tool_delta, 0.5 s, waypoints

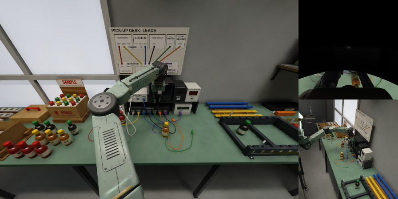R 57 398 617, -1 98 21, 100 0 6, 20. Base. Head 0 33. Camera 580, 0 54 84, 100 0 0

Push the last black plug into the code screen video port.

R507502502499501500480 B500500500 E497501
